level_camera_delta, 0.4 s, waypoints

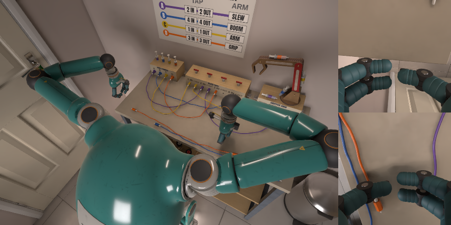R 155 781 434, 0 100 0, 56 0 83, 6, tips 0 -12 130, 12 11 131, -12 11 130. L -366 784 755, 0 100 0, -48 0 -88, 6, tips 0 12 129, 12 -12 131, -12 -11 130. Base. Camera 826, -10 79 60, 99 12 0

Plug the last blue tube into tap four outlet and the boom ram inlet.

R501500500500500500500t500499501i500501500m500500500 L501499499500500500499t500500500i500500500m500500500 B487447500
